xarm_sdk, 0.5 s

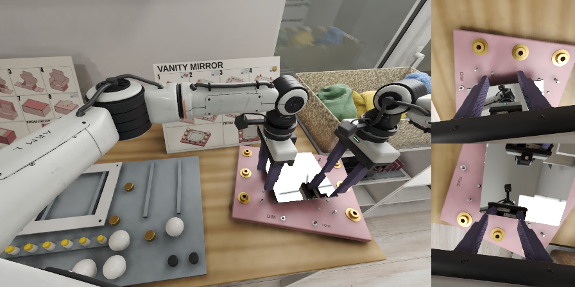R 511 -244 60, -8 3 -100, 93 35 -6, 61. L 474 -50 61, -4 -3 -100, 94 34 -5, 60. Base. Camera 148 19 514, 67 16 -73, 23 -97 0
right.set_servo_cartesian([511.3, -244.1, 59.7, -176.3, -3.5, 110.6])
right.set_gripper_position(402)
left.set_servo_cartesian([473.7, -50.5, 61.0, -177.0, 0.9, 109.8])
left.set_gripper_position(395)
base.move(0.0, 0.0, 0.0)

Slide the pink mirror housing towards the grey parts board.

right.set_servo_cartesian([504.8, -235.6, 61.5, -176.6, -5.2, 109.4])
left.set_servo_cartesian([478.4, -56.4, 63.4, -177.5, 2.8, 107.4])
left.set_gripper_position(396)
base.move(-0.1, 0.1, 0.0)
